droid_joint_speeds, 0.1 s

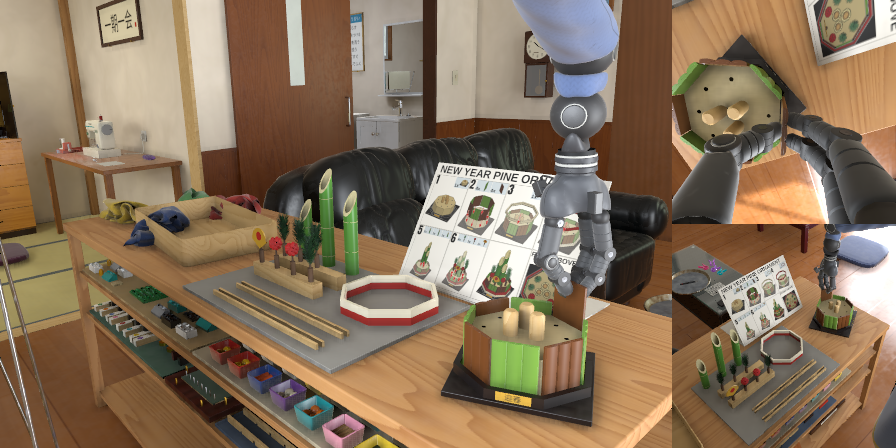R joints 75 53 -99 68 -66 -2 130, 816 -611 148, 2 -2 -100, 91 -41 3, 1, tips 0 -12 177, 15 12 178, -15 12 178. Torso joints 933. Camera -20 -967 476, 66 71 -25, 73 -69 -4

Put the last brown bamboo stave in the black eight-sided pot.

[-0.04, -0.12, -0.04, -0.22, -0.04, 0.12, -0.07, 1.00, 0.000, 0.000, 0.000, 0.000, 0.000, 0.000, 0.000, 0.000, 0.000, -0.019]
